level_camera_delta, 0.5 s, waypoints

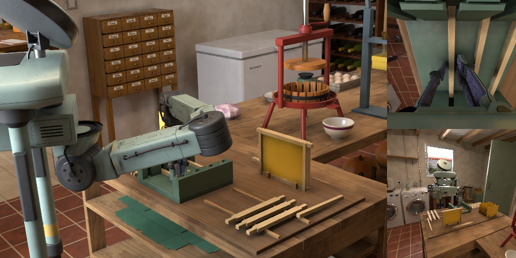R -87 711 1697, 0 100 0, 78 0 63, 24. Base. Camera 1583, -2 31 95, 100 5 0

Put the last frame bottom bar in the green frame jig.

R530448490499510500500 B500500500
